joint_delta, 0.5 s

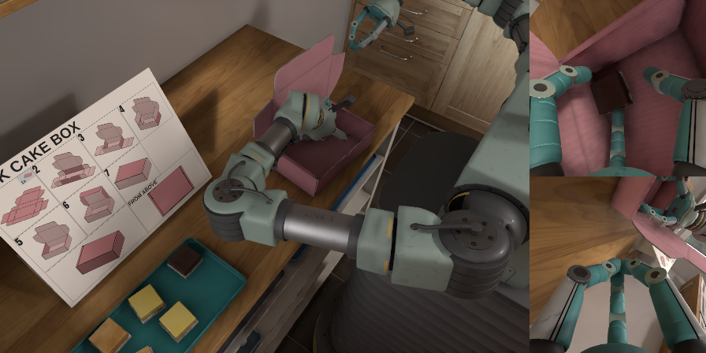R joints 77 70 -71 86 -71 88 85, 502 -321 1013, 14 80 -58, 10 58 81, 0, tips 0 -3 146, 2 7 147, -8 4 146. L joints 80 22 -89 108 -114 56 -114, 445 -107 909, 3 -67 -74, -100 4 -8, 69, tips 0 42 147, 37 -21 146, -37 -21 146. Torso joints 327. Base. Camera 103 619 1686, 37 -50 -78, -79 -61 1

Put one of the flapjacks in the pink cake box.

R500500500500500500500533t500523484i472479473m529484475 L503490500498494502511501t500501500i500500500m500499500 B500500500
